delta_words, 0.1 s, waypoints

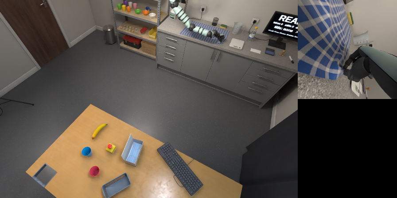R 1032 1350 2019, 53 80 -28, 58 -10 81, 0, tips 14 41 122, 21 53 123, 5 45 62, -12 43 56, -28 40 51. Base. Camera 1442, 0 80 59, 100 0 0

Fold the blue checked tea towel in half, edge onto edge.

R left 10 up 30 away 10 tipnear 6 ccw 1 tipright 3t502506498i499493498m500500500r500500500l500500500 B500500500
